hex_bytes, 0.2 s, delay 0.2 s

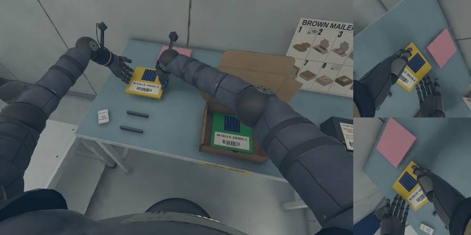R -123 543 575, -82 40 40, 53 81 27, 32, tips 56 104 75, 27 144 97, 3 158 96, -19 149 91, -40 123 84. L -160 538 578, 92 40 1, 36 -81 -47, 32, tips 55 -104 74, 27 -143 96, 4 -159 96, -19 -150 91, -40 -123 86. Base. Head 7 58. Camera 1476, 0 85 52, 100 0 0

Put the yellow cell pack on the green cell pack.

77D710706800800800D478008008008008008008027EA81C8008008007FF7F780C77F9557E1800800800D5580080080080080080080381681280982D82B800800800800800800800800
